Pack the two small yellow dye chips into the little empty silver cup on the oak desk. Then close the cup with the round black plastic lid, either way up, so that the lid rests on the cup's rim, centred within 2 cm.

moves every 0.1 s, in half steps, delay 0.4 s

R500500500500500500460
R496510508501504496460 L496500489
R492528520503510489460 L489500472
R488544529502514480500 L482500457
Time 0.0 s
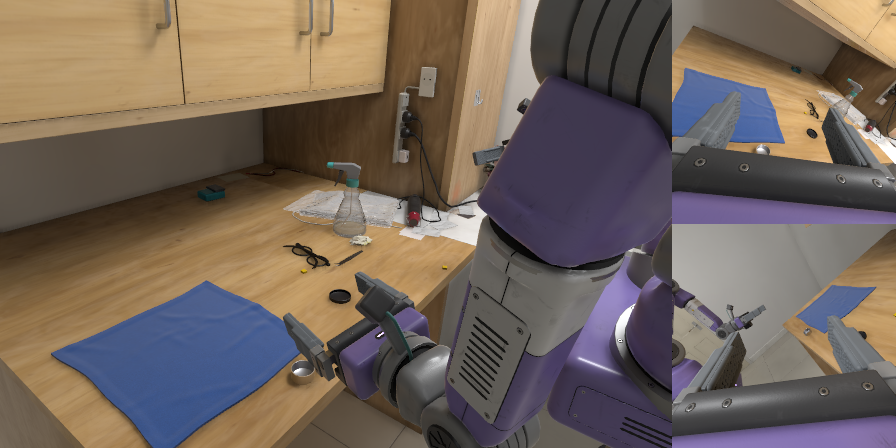C524 R582553465416507447454540579094e654486462 L500577364446507584580474554094e537499302

R486554534502520474460 L480500450
R488560533503522472471 L480500445
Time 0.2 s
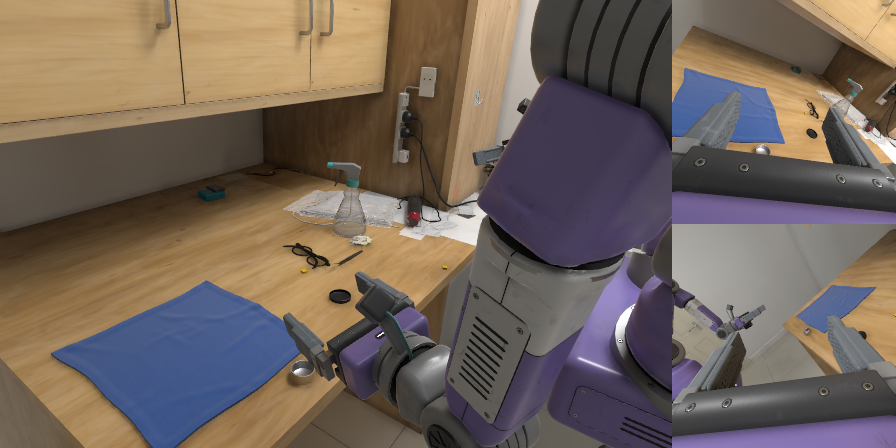C524 R582553465415507447454540579094e654486462 L500576364446507584580474554094e537499302

R490558528505524471500 L480500445
R493556525505524471500 L479500448
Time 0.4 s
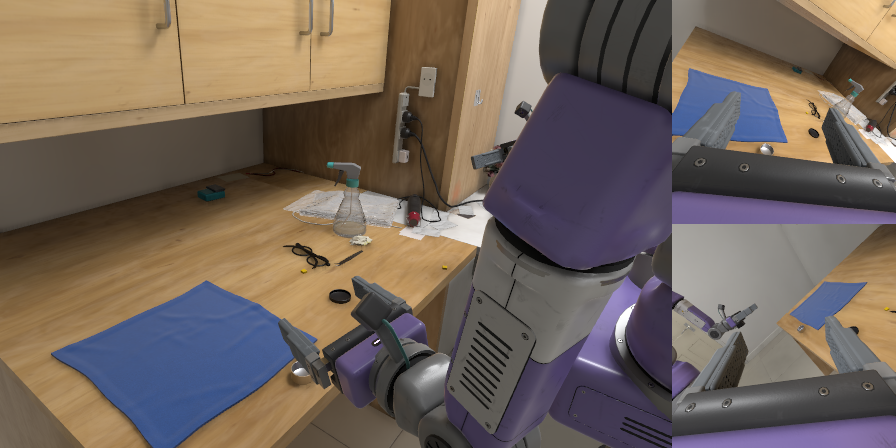C524 R580558468413514452462543582075e653487463 L498576359446507584580474554094e539499300

R495554523505522471500 L480500450
R497552522503522472500 L483500459
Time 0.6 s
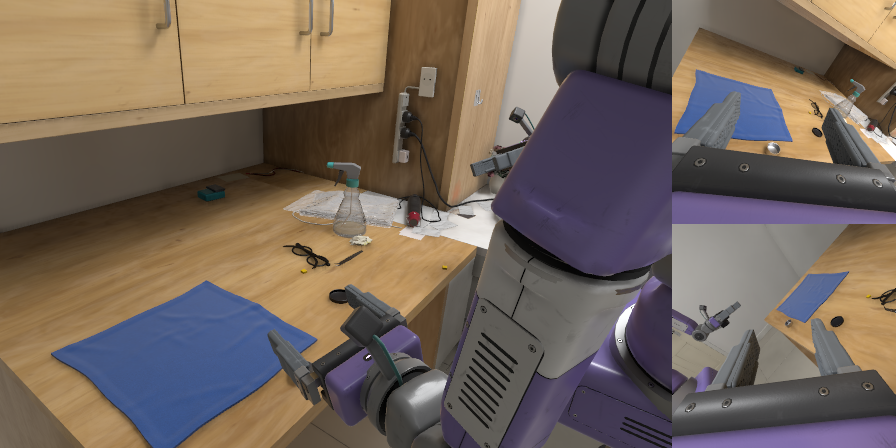C524 R579564472412524459473546585054e652487463 L495577353446507584580474554094e539499299

R497550522503524472500 L488500468
R498548521505524471500 L494500481
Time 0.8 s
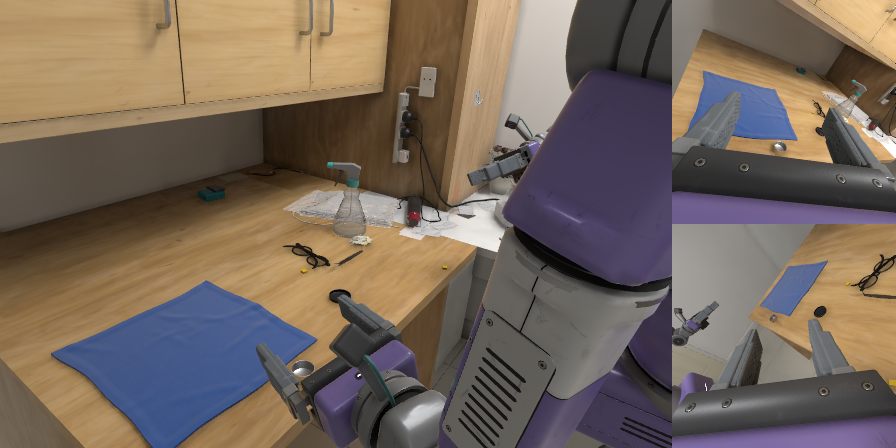C524 R578570475412534468486546588045e652486463 L493577347446507584580474554094e540499297

R498548520505522471500 L497500490
R497548518503522472500
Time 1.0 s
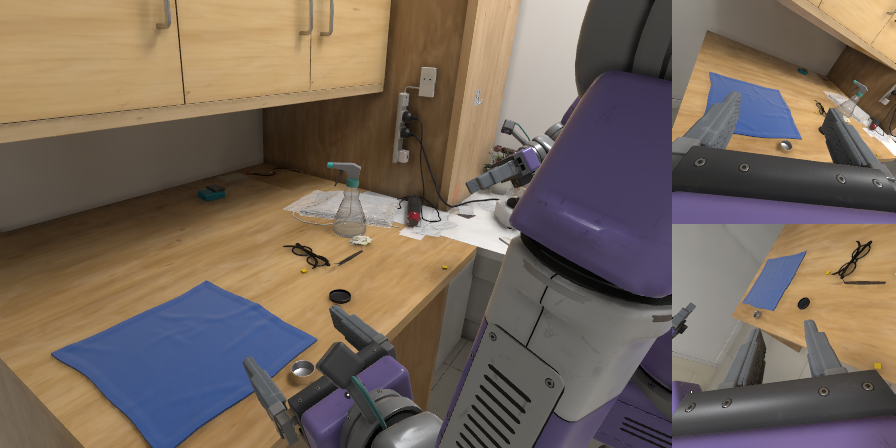C524 R578575477413541473495546589046e651486463 L492576344446507584580474554094e540499297

R499548517503522472500
R499548517505524471500
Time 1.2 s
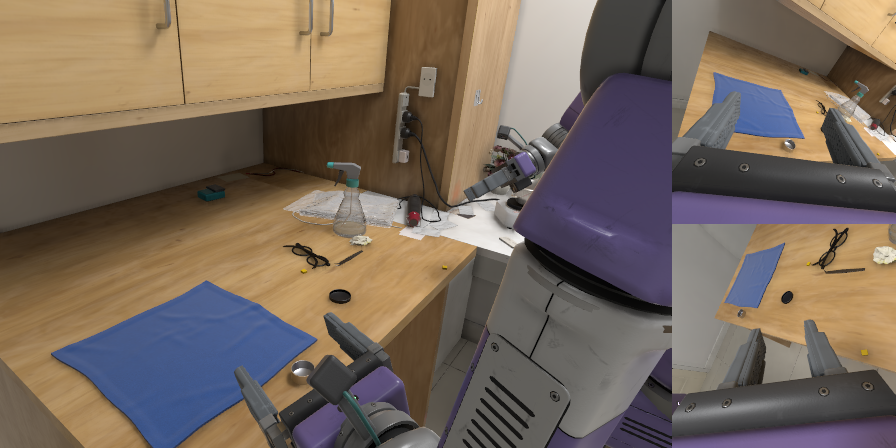C524 R577581480417553484510544589046e650485462 L490576340446507584580474554094e541500296

R499548517505524471500
R501548516503522472500
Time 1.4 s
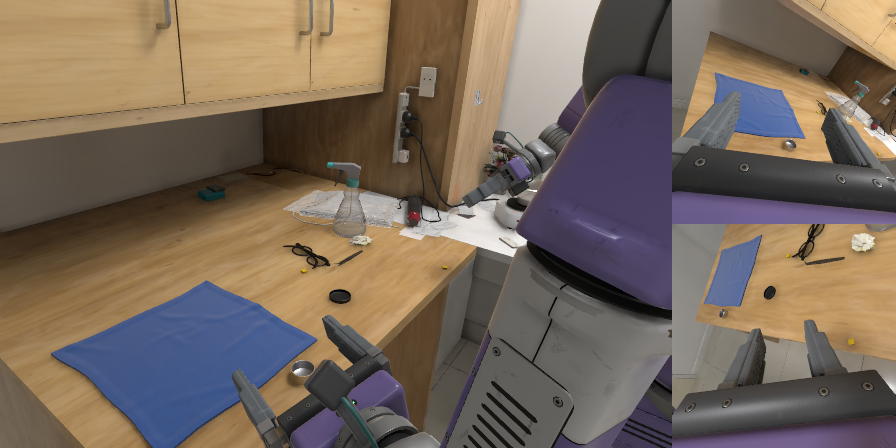C524 R577585481420559489519542589046e649485462 L490576340446507584580474554094e541500296

R502550518503522472500
R501550516505522471500
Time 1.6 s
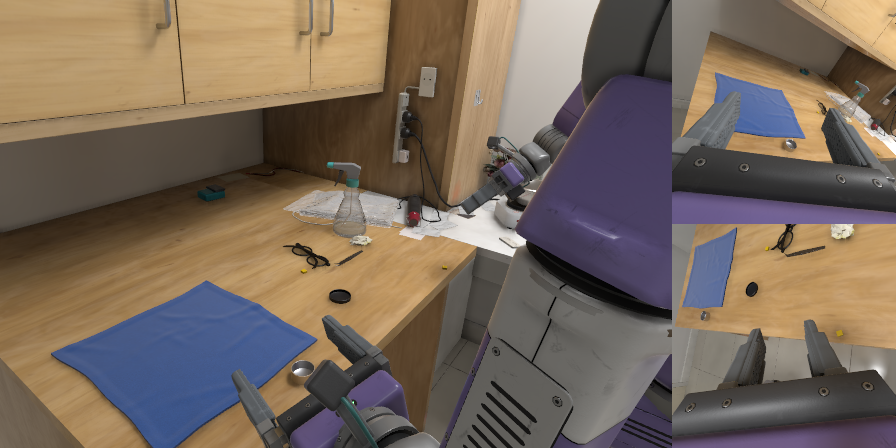C524 R577591483426567496531539587046e647485462 L490576340446507584580474554094e541500296

R500552515503522470500
R500552515503524470500
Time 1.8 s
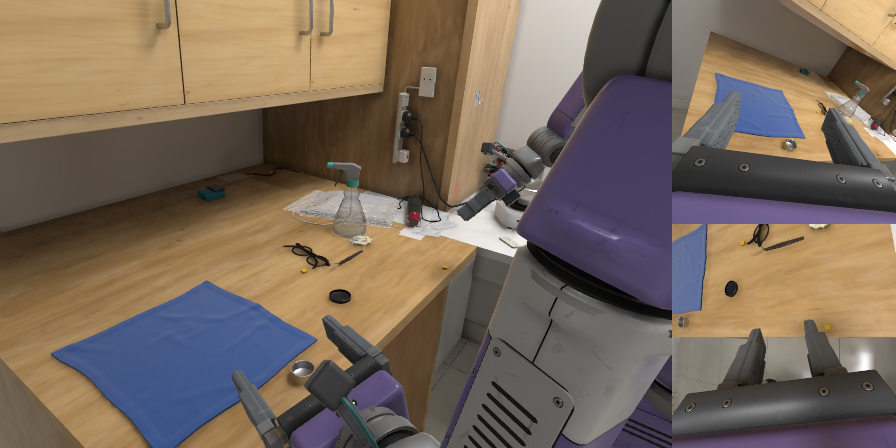C524 R577597485436576505545532583046e644486463 L490576340446507584580474554094e541500296

R502554518505524471500
R498556521505524471500
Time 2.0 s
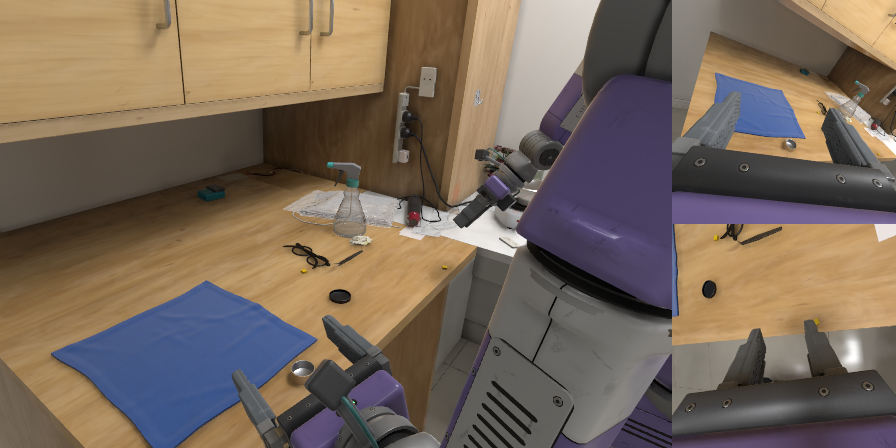C524 R577603487445583511554526580046e638487464 L490576340446507584580474554094e541500296

R498562521505524471500
R496562520505518477500
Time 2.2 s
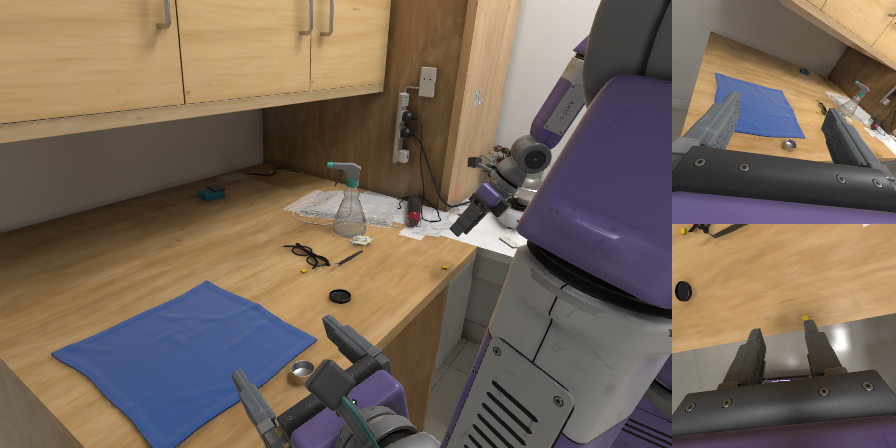C524 R577607488453587514561521576046e634488463 L490576340446507584580474554094e541500296

R493556519504512486500e423550483
R494538513502506493500
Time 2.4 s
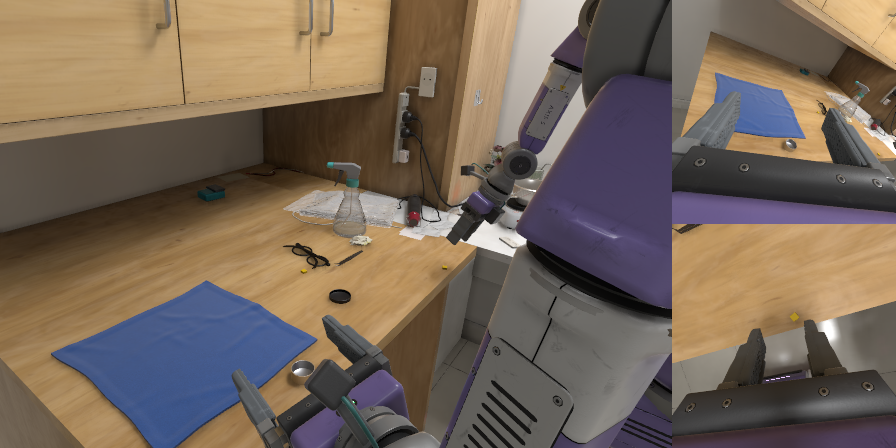C524 R577615490467592520571511570046e616491460 L490576340446507584580474554094e541500296

R497516505501502497500
hold
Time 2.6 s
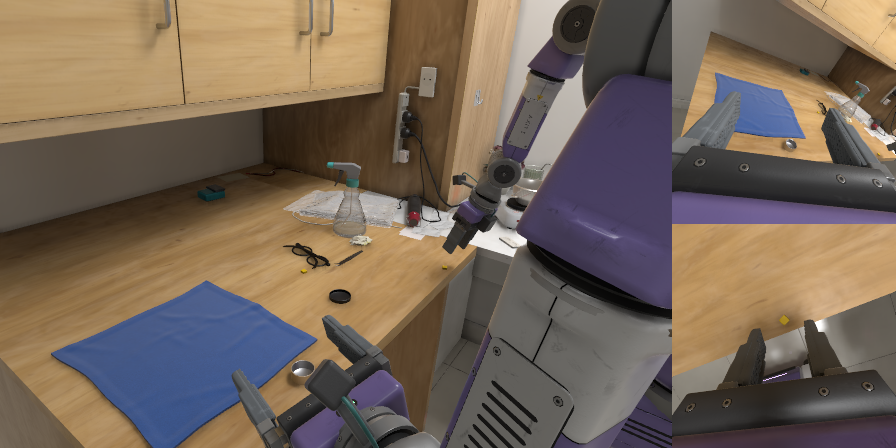C524 R577620492475594523576504565046e610493458 L490576340446507584580474554094e541500296

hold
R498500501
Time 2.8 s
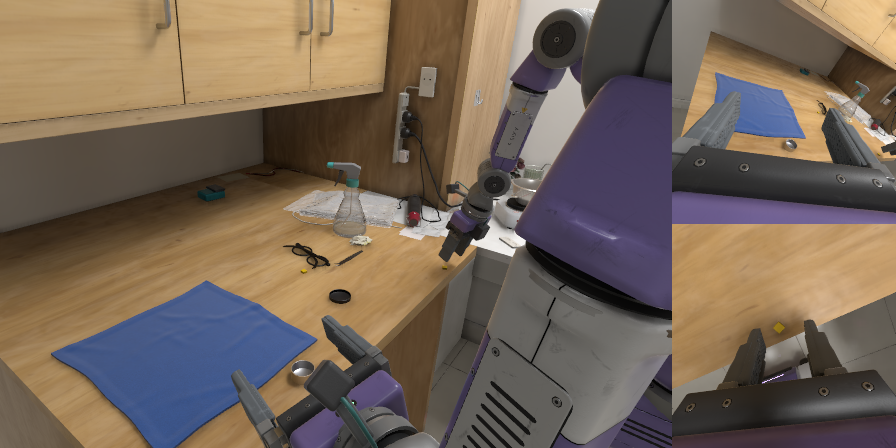C524 R576626494480595524578500563046e600500456 L490577340446507584580474554094e541500296

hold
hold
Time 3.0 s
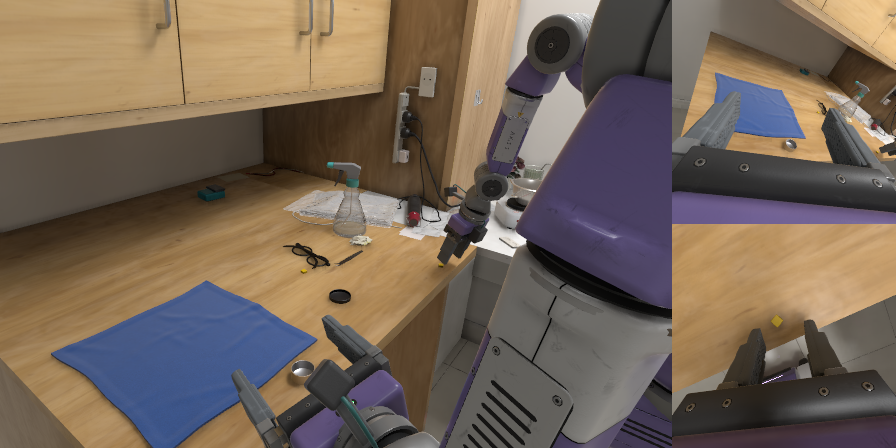C524 R576626494481595525578500562046e599500456 L490576340446507584580474554094e541500296

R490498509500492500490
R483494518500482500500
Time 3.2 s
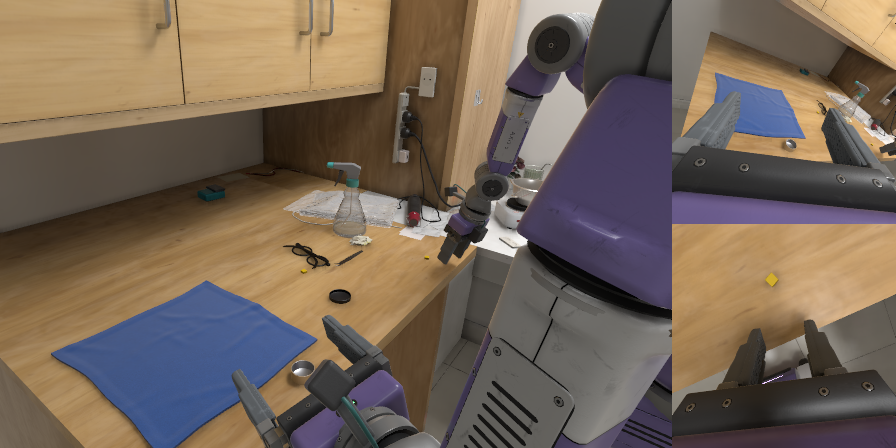C524 R576626494481595525578500562046e599500456 L490576340446507584580474554094e541500296

R480496521501474502500
R481498521501470502500
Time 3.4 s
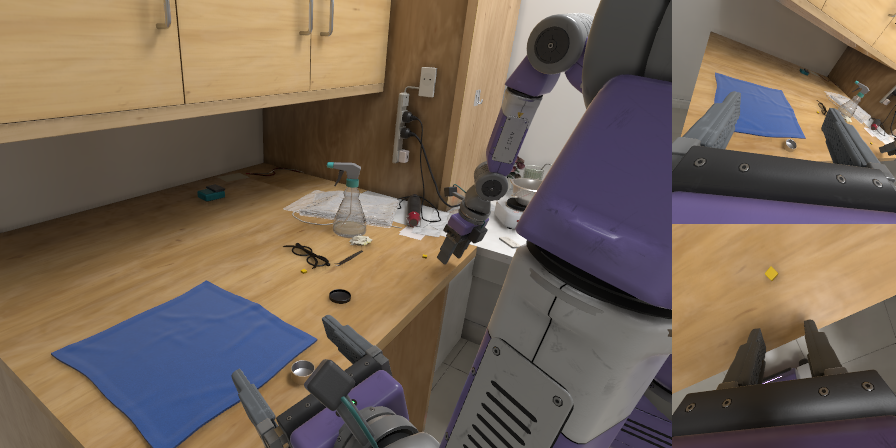C524 R576626494481595525578500562046e599501456 L490576340446507584580474554094e541500296

R483498518501468502500
R482498516501466502500
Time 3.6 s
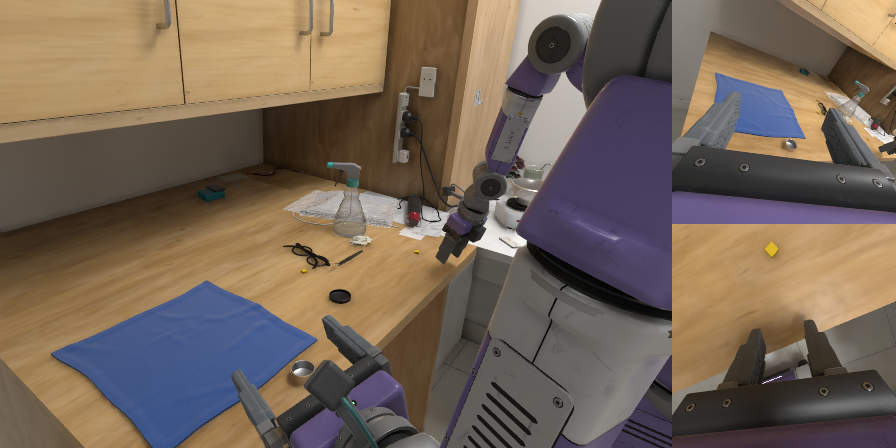C524 R575626495480595524576500565046e600501457 L490577340446507584580474554094e541500296

R482500516501466502500
R483500518501468502500
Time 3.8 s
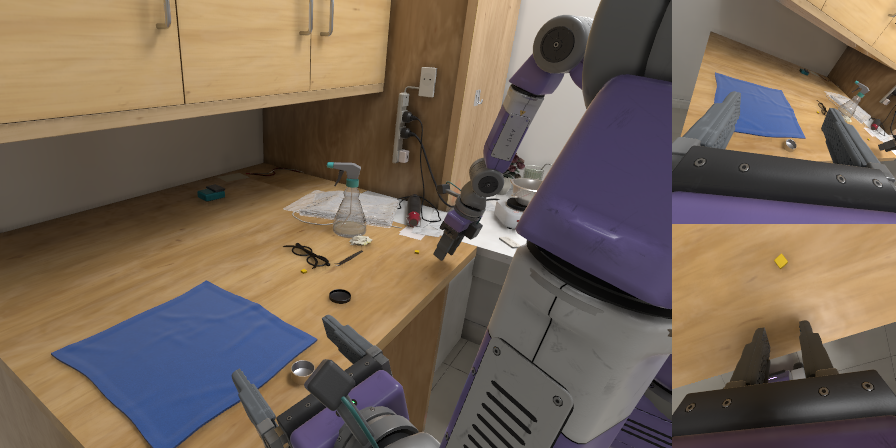C524 R572626498476595521566500575036e607502463 L490576340446507584580474554094e541500296

R483500518501468502500
R483502518501468502500
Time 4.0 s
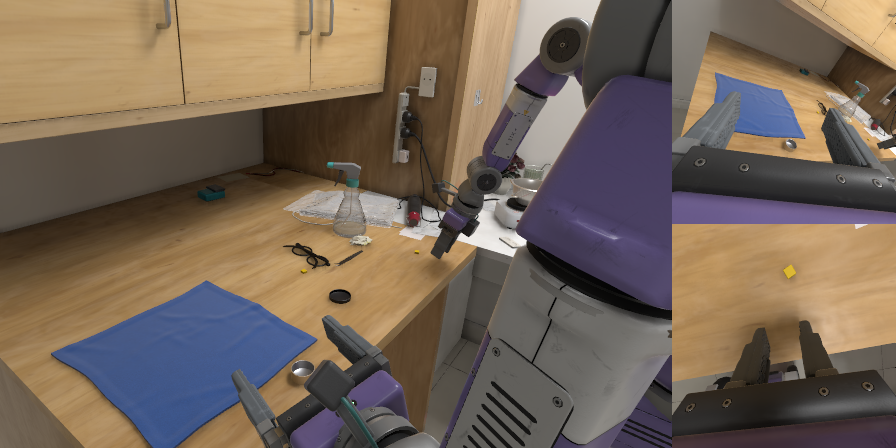C524 R571626499474595519559500581036e610502465 L490576340446507584580474554094e541500296

R481502519501470502500
R479504519501476502500
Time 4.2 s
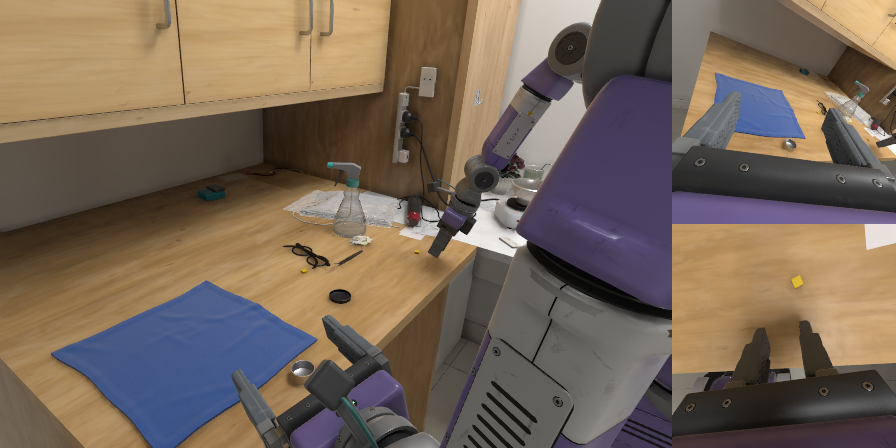C524 R569626501471594516548500588036e616505471 L490576340446507584580474554094e541500296

R485504513501486502500
hold
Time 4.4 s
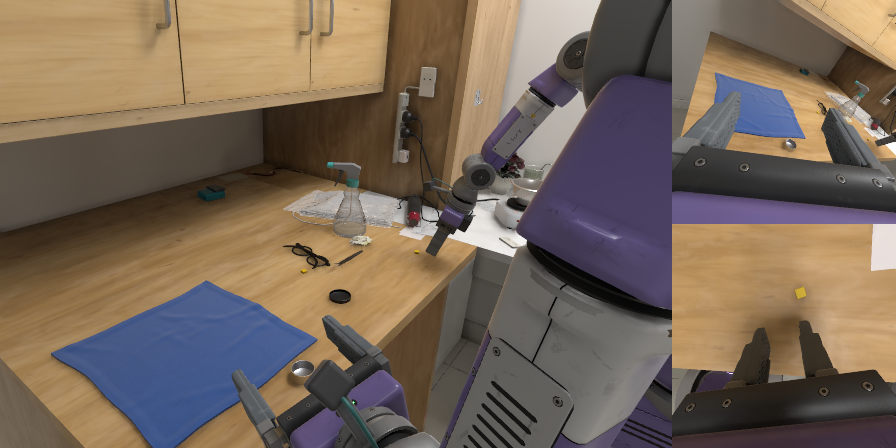C524 R567626503469594513538500593036e624509476 L490576340446507584580474554094e541500296

hold
hold
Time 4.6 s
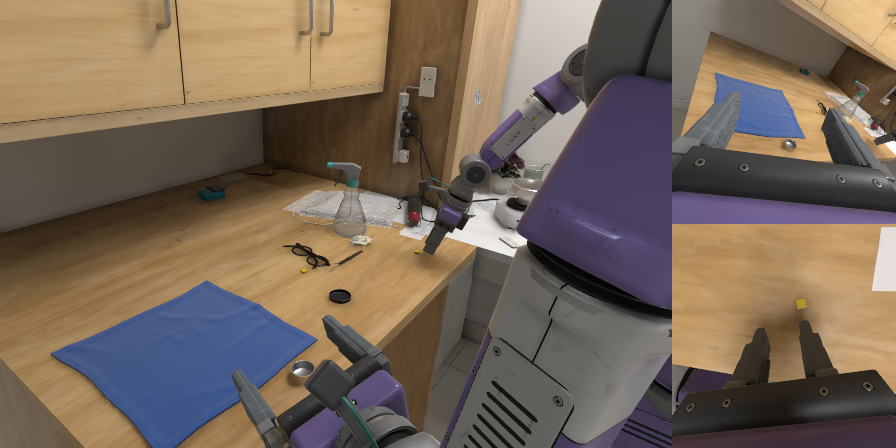C524 R565626506467594509526499597036e630516481 L490576340446507584580474554094e541500296

R499500503
R496500506
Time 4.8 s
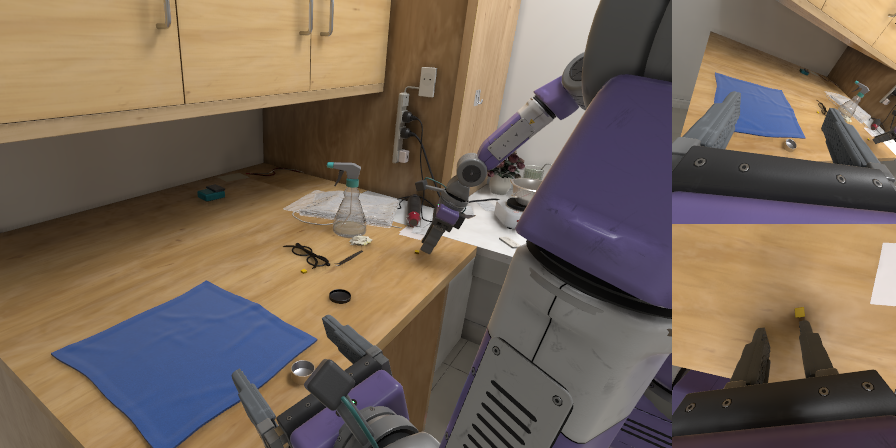C524 R564626507467594509524499597036e631517481 L490576340446507584580474554094e541500296

R494502508
R492504509
R492504509500502500500
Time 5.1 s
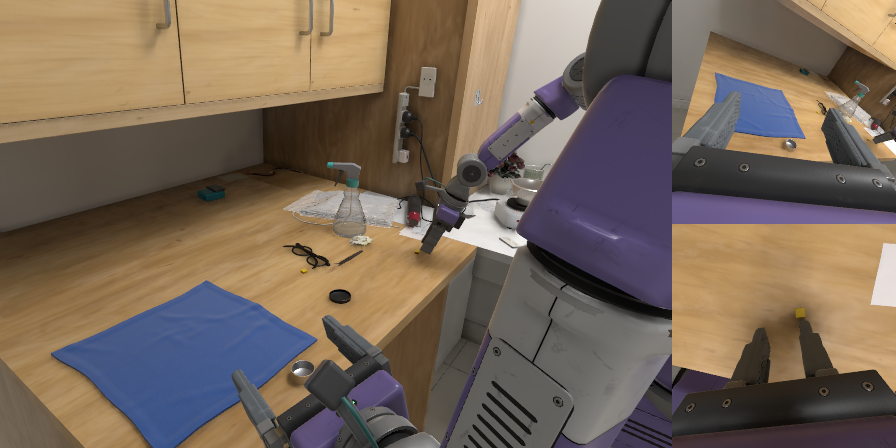C524 R564626507467594509524499597036e631517481 L490576340446507584580474554094e541500296

R492502507
R494502506
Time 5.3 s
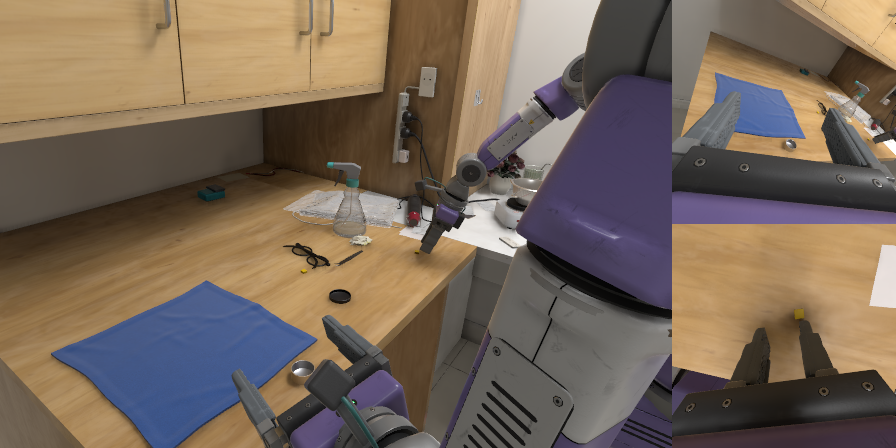C524 R563626507467594509524499597036e631518482 L490576340446507584580474554094e541500296

R492502507
R494502508500502500500
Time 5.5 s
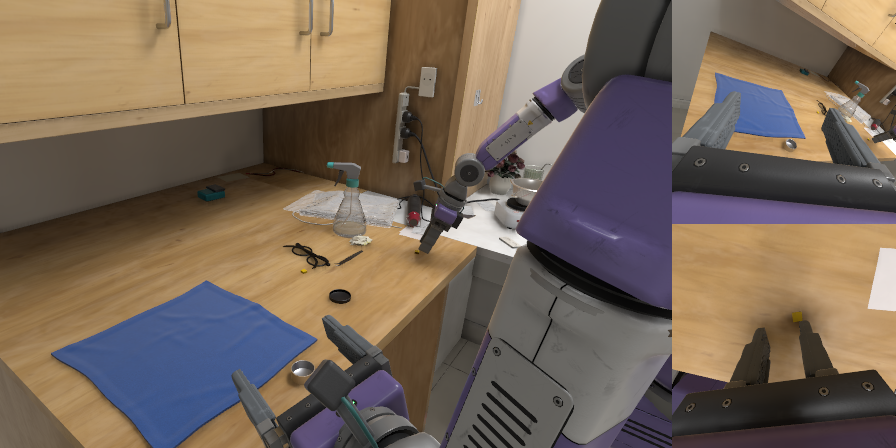C524 R563627508467594509524499597036e631519482 L490576340446507584580474554094e541500296

R492502509
R492504509
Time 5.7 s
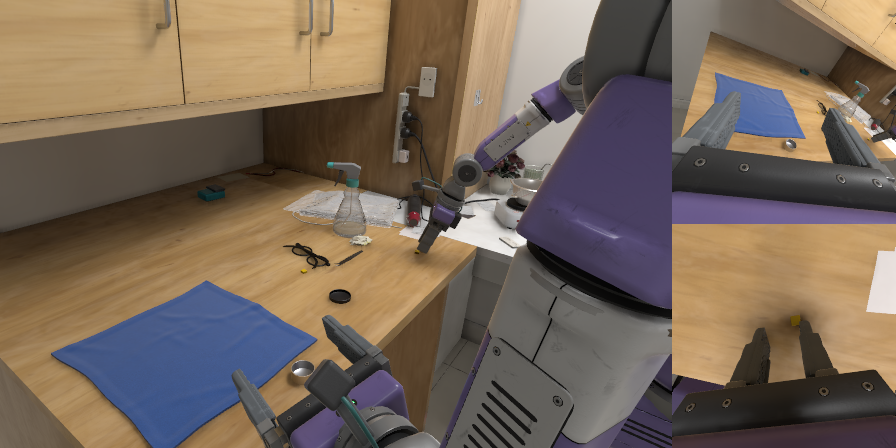C524 R562627509467594509525500597036e630520482 L490576340446507584580474554094e541500296

R494504506
R494504508
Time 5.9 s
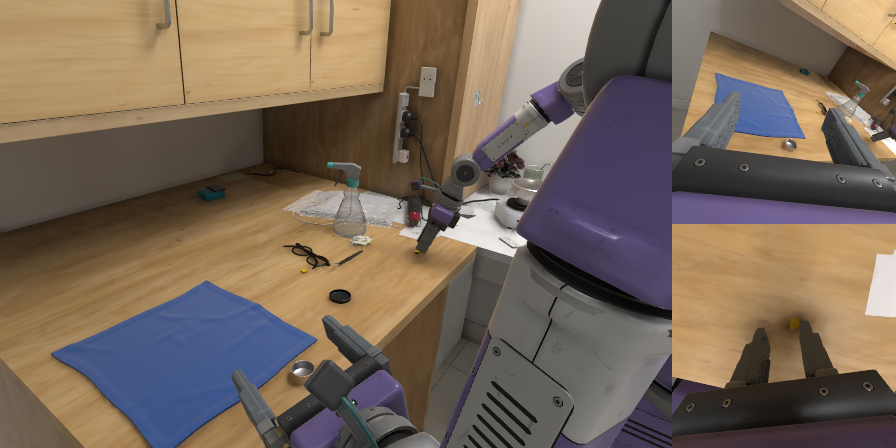C524 R561627510467594509525500597036e630520482 L490576340446507584580474554094e541500296

R492504509500502500500
R492504507
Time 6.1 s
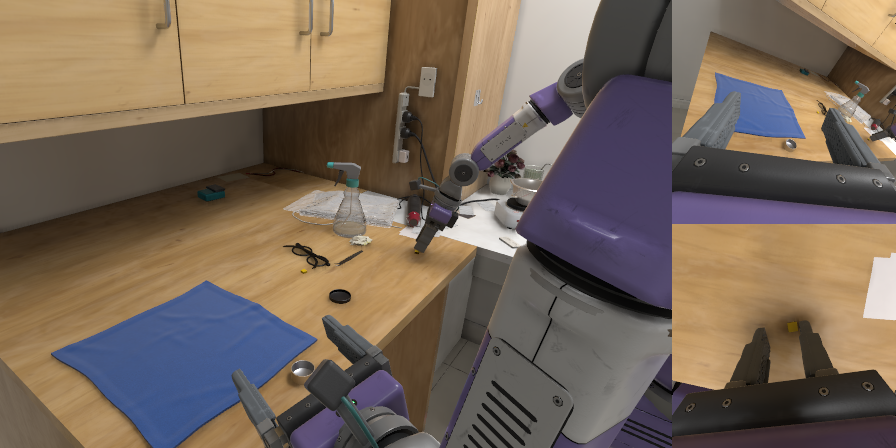C524 R561627511467594509526500597036e630521483 L490576340446507584580474554094e541500296

R494504506
R496506506
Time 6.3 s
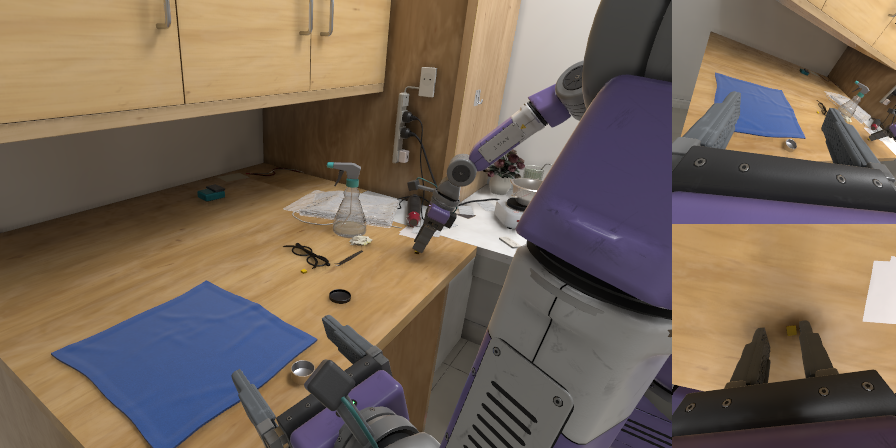C524 R560628512467594509525500597036e629523483 L490576340446507584580474554094e541500296

R497508505
R499510503
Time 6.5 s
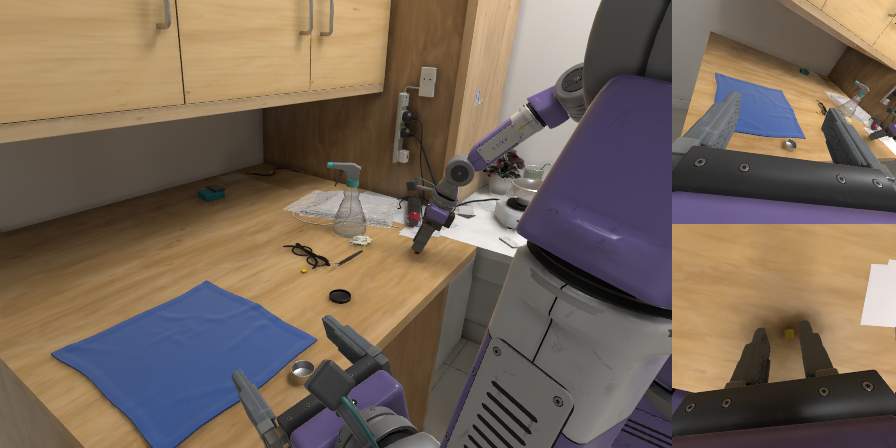C524 R559628512467594509526500597036e629523483 L490576340446507584580474554094e541500296

R501512502
R501512502
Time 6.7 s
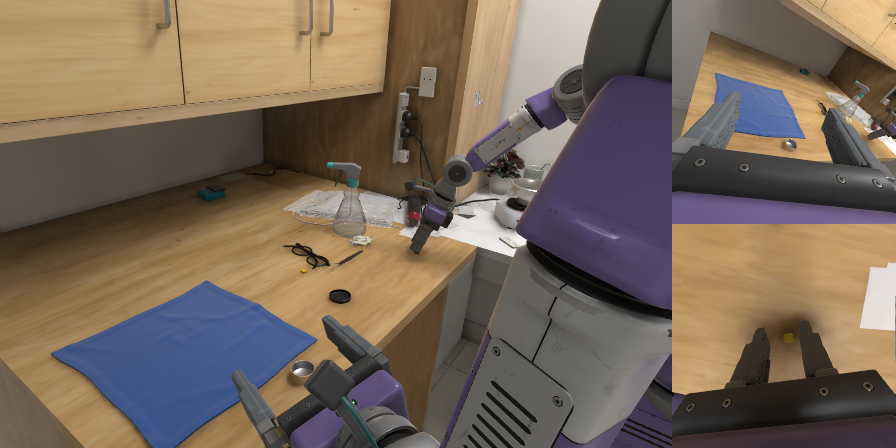C524 R558629513467594509526500596036e628524483 L490576340446507584580474554094e541500296

R500510500
R500510500
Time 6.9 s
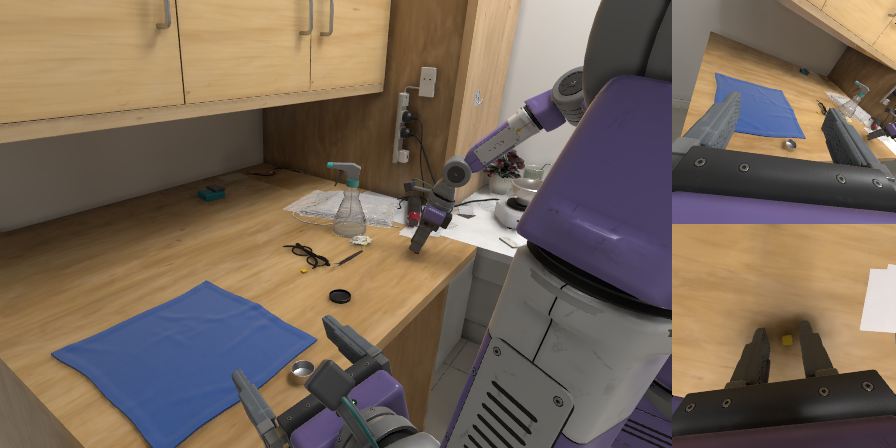C524 R558630514467594509526500596036e628525483 L490576340446507584580474554094e541500296

R500510500
R500500500
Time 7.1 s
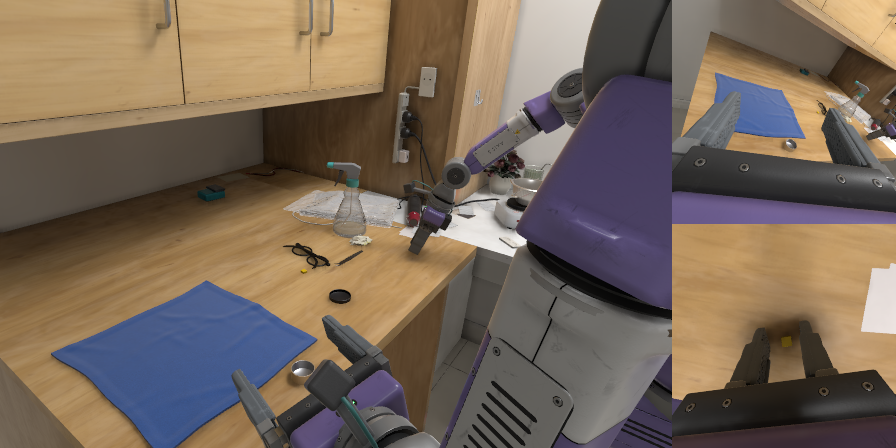C524 R558631514467594509526500596036e628526484 L490576340446507584580474554094e541500296

hold
hold
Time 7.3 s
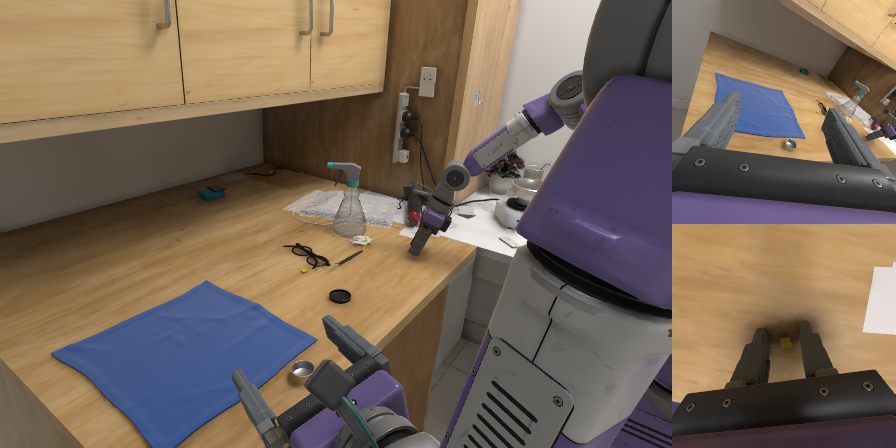C524 R558632514467594509526500596036e628527484 L490576340446507584580474554094e541500296

hold
hold
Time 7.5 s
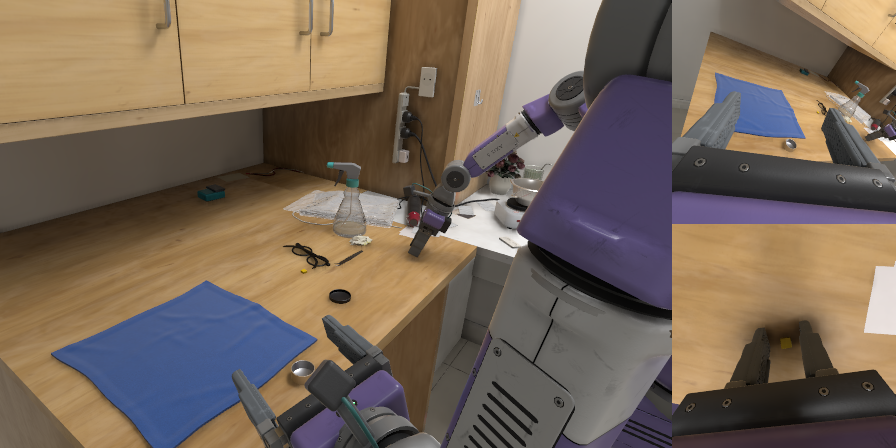C524 R558632514467594509526500596035e628528484 L490576340446507584580474554094e541500296

hold
R500500500500500500464
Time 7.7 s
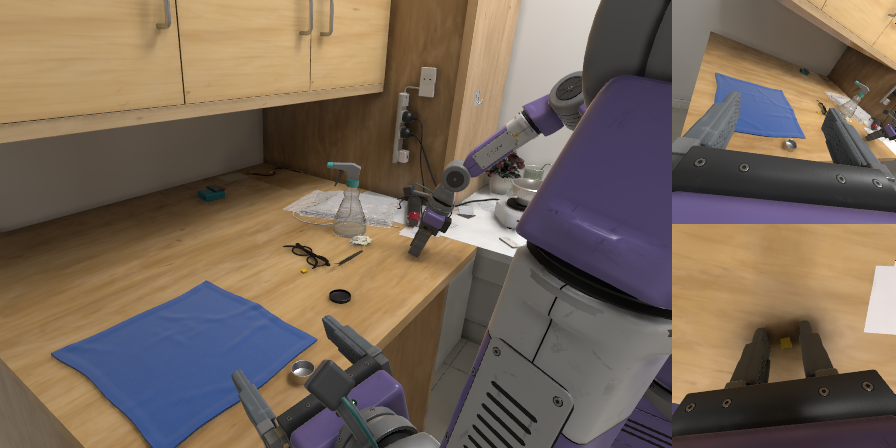C524 R558632514467594509526500596035e628528484 L490576340446507584580474554094e541500296

hold
R500498500
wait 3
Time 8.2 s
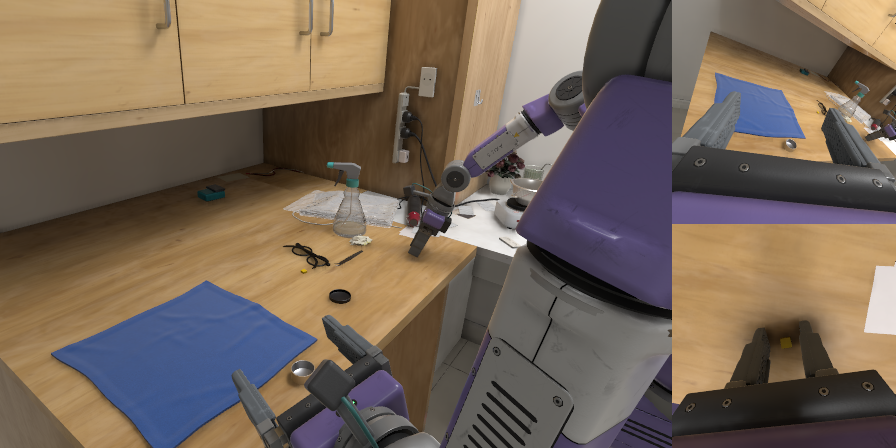C524 R558632514467594509526500596036e628528484 L490576340446507584580474554094e541500296

hold
hold
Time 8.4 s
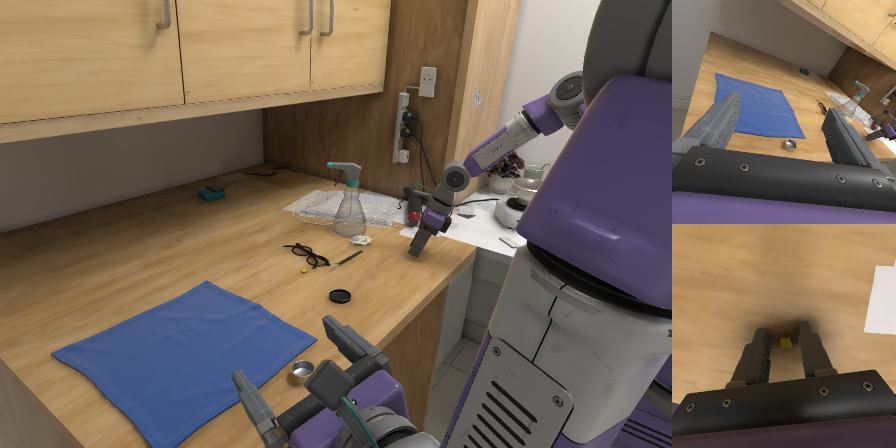C524 R558632514467594509526500596020e628527484 L490576340446507584580474554094e541500296

hold
R497480497
